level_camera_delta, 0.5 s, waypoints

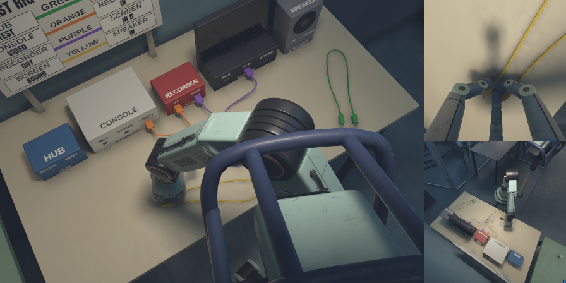R -148 1092 362, -9 100 2, 15 4 -99, 6, tips 0 -13 146, 7 6 143, -7 7 144. Base. Camera 1113, -2 90 43, 100 2 0

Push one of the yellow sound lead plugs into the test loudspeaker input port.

R501474501500500500494t500509496i497496498m506493496 B500500500
